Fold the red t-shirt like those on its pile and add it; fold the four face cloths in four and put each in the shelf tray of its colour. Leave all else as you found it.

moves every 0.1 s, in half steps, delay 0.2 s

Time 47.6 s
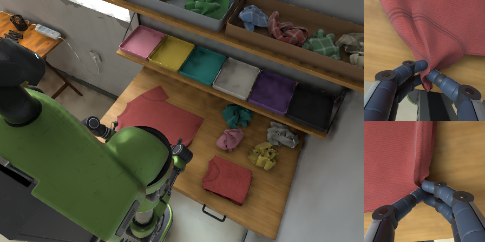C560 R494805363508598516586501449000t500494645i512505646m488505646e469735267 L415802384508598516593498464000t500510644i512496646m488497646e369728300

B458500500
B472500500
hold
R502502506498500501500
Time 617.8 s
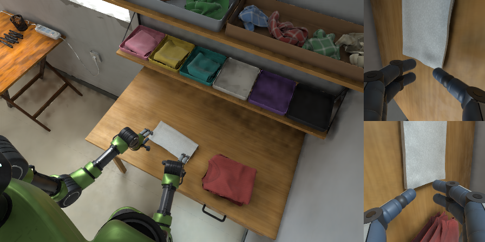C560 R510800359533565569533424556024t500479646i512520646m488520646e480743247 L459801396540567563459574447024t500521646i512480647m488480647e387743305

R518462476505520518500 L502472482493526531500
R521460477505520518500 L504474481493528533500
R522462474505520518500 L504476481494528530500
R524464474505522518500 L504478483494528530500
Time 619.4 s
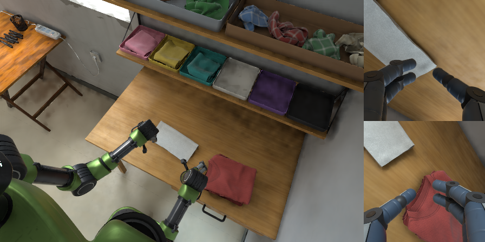C560 R527777342537570561579441519024t500479646i512520646m488520646e475742239 L462790385519594528403522493024t500521646i512480647m488480647e402739315

R533472470509522513500 L514494486489538515500
R535472469509522513500 L514496486491536514500
R535472469509522512500 L516494485491536514500
R537474468509522512500 L515494483491536514500
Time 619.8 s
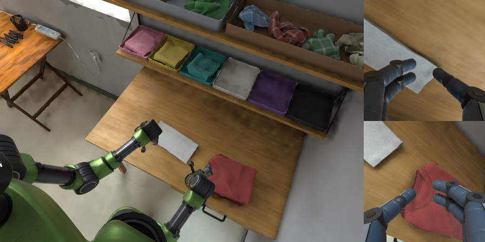C560 R533773337539570560585448506024t500479646i512520646m488520646e473742239 L464789382516597518402514513024t500521646i512480647m488480647e405739317

R537474468509522512500 L516496485489538515500
R539474468509522513500 L516496485489538515500
R539476468509522513500 L518496486489538515500
R539476468509520513500 L518498485491536514500
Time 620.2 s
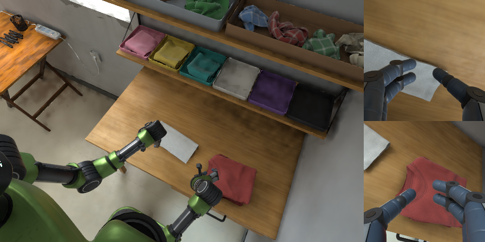C560 R539768332541570558589454492024t500479646i512520646m488520646e472742240 L467788380510599509406506534024t500521646i512480647m488480647e408737318

R534480472506518510500 L516498487492530512500
R526484477505514509500 L512498491495524508500
R514490486 L506498493495514504500
hold
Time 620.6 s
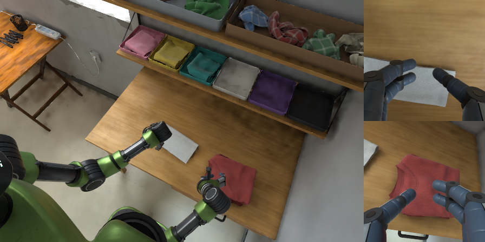C560 R546764327542570557590462479024t500479646i512520646m488520646e472742242 L470788377502600501415501553024t500521646i512480647m488480647e412736319

hold
L497498499500500500500
hold
hold
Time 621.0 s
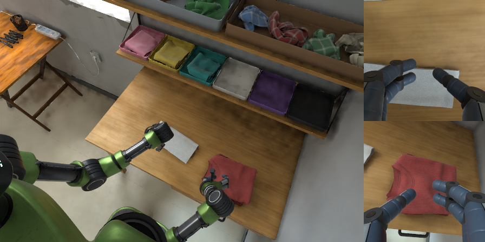C560 R548763325543571556590465475024t500479646i512520646m488520646e472742242 L471788377500600499419501558024t500521646i512480647m488480647e413736319

B503499500
B514494500
B528488500
B540483500
B547480500
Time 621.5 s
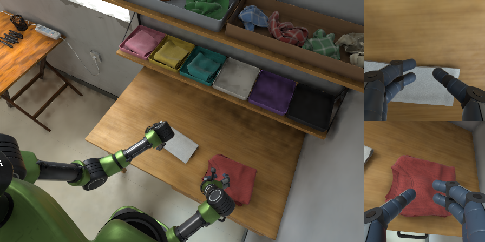C560 R550763327543570557590464475024t500479646i512520646m488520646e474742244 L473787378501600499419501558024t500521646i512480647m488480647e415736321

L507504506 B549479500
B544481500
B534486500
B520492500
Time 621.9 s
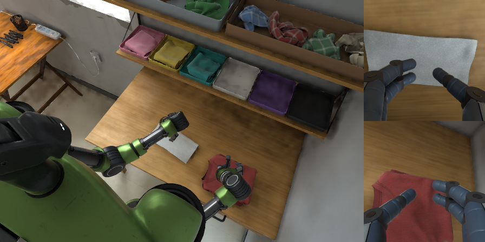C560 R568764341543571556590465476024t500479646i512520646m488520646e489742256 L491788393500600499418501558024t500521646i512480647m488480647e430736333

hold
hold
hold
hold
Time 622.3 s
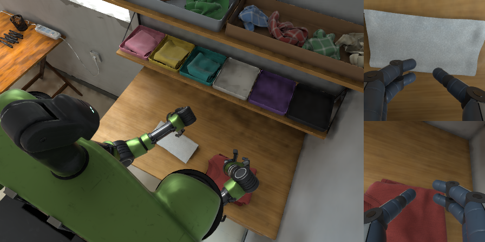C560 R573764346543571556590465476024t500479646i512520646m488520646e496742263 L496788398500600499418501558024t500521646i512480647m488480647e438736340

hold
hold
hold
hold
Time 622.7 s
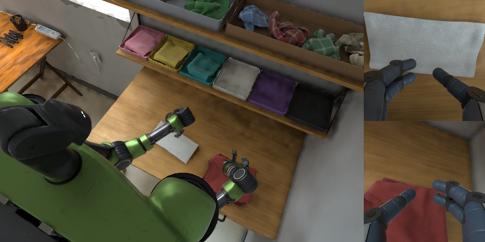C560 R573764346543571556590465475024t500479646i512520646m488520646e497742263 L496788397500600499418501558024t500521646i512480647m488480647e438736340

hold
R497498497
hold
hold
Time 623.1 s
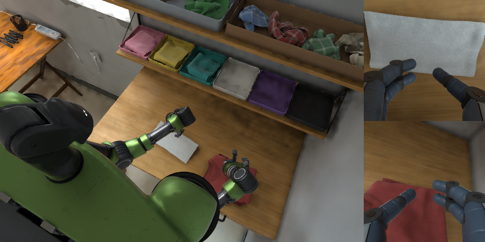C560 R573763345543570556590465475024t500479646i512520646m488520646e497742263 L496788397500600499418501558024t500521646i512480647m488480647e438736340

L499508498t500503500i500497500m500497500
L497518497t500511500i500489500m500488500
L495532493t500519500i500481500m500480500
L495542493t500518500i500482500m500481500
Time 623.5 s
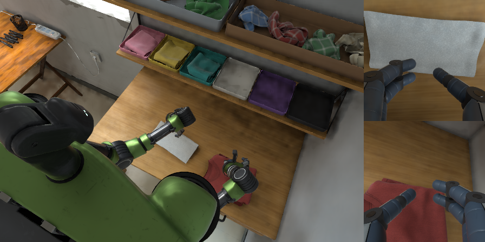C560 R573764346543571556590465475024t500479646i512520646m488520646e497742263 L496789397500600499418501558027t500523646i512478647m488479647e438736340

L497548493
L497550493
L495550493502500499500
L495550493
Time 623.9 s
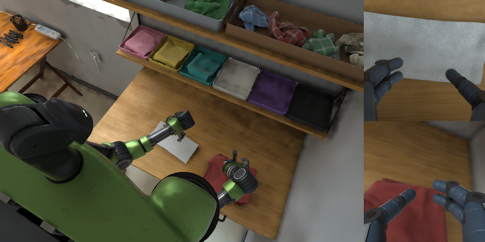C560 R573764346543571556590465475024t500479646i512520646m488520646e497742263 L496796396500600499418501558065t500542646i512460647m488459647e438736339

L495542493
L497532493
L498518494
hold
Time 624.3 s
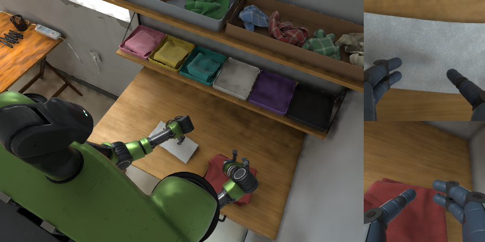C560 R573764346543571556590465475024t500479646i512520646m488520646e497742263 L495804395500600500418500558067t500543646i512459647m488458647e437736339

L497502499
hold
hold
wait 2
L498498501501500502500
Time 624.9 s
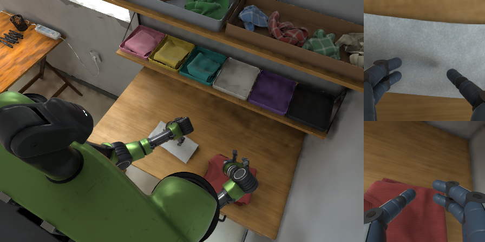C560 R573764346543571556590465475024t500479646i512520646m488520646e497742263 L495806395500600500418500558067t500543646i512459647m488458647e437736339

hold
L498498501
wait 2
L497500499
L497504499499500498500
L497508497
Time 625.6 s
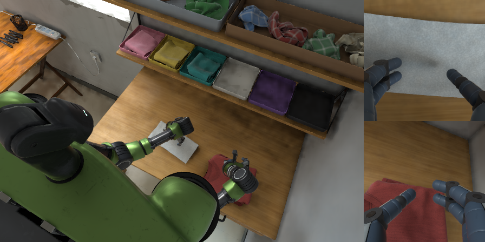C560 R573764346543571556590465475024t500479646i512520646m488520646e497742263 L495806395499600500418500558067t500543646i512459647m488458647e438736339

L497508497
L497508497
L497508499
L497510499
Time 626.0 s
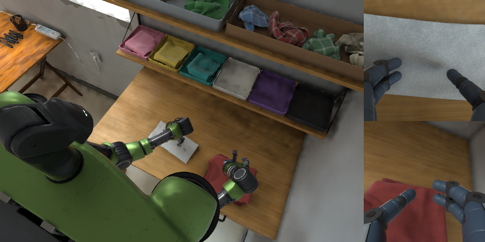C560 R573764346543571556590465475024t500479646i512520646m488520646e497742263 L495807395500600500418500558067t500543646i512459647m488458647e437736339

L497510499
L497510499
L497510499
L497510499
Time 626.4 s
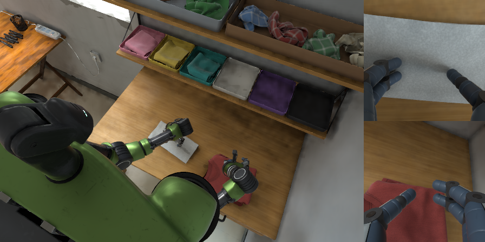C560 R573764346543571556590465475024t500479646i512520646m488520646e497742263 L495809395500600500418500558067t500543646i512459647m488458647e438736339

L497508499
L499508498
L499510498
L497498499
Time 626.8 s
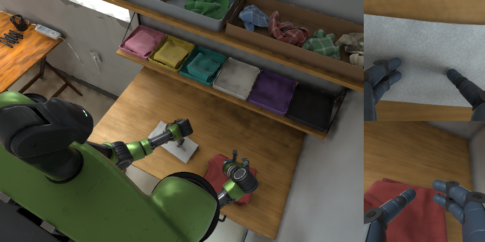C560 R573764346543571556590465475024t500479646i512520646m488520646e497742263 L495811395500600500418500558067t500543646i512458647m488458647e438736339

hold
Li500499500
hold
Lm500500499
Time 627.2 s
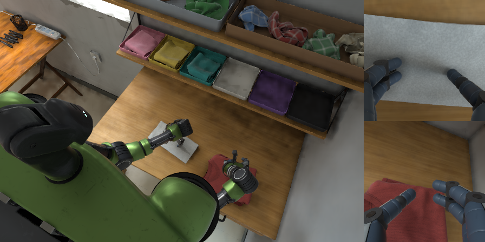C560 R573764346543571556590465475024t500479646i512520646m488520646e497742263 L495810395500600499418501558068t500543646i512458647m488458647e438736339

hold
Lt500501500
L500502500
Li500499499
L500502500
L497502499
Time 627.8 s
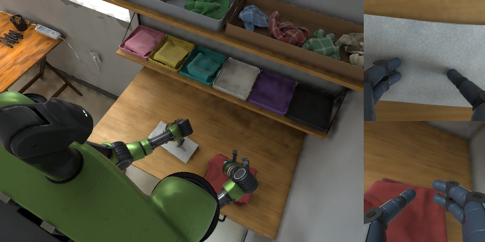C560 R573764346543571556590465475024t500479646i512520646m488520646e497742263 L495811395500600499418500558068t500543646i512458647m488458646e438736339

Lm500500501
Li500499501
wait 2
Lt500495500i500505500m500505500
hold
Lt500495500i500505500m500505500
Lt500495500i500505500m500505500
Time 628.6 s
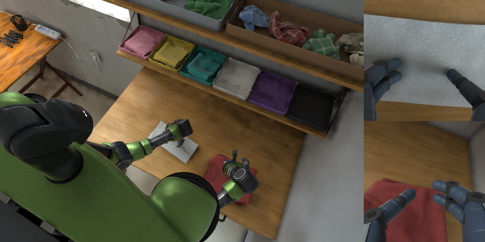C560 R573764346543571556590465475024t500479646i512520646m488520646e497742263 L495811395500600500419501558065t500541646i512460646m488459647e438736339

L498504501t500495500i500505500m500505500
Lt500495500i500505500m500505500
L497502499t500495500i500505500m500505500
L497502499t500495500i500505500m500505500
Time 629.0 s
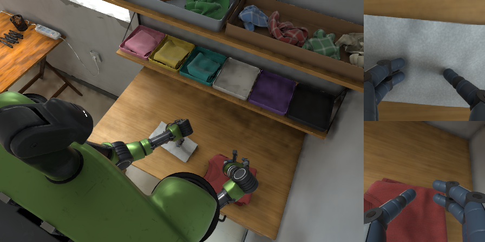C560 R573764346543571556590465475024t500479646i512520646m488520646e497742263 L495811395500600500419501558056t500537646i512464646m488464647e438736339

Lt500495500i500505500m500505500
Lt500495500i500505500m500505500
Lt500495500i500505500m500505500
Lt500494500i500505500m500505500
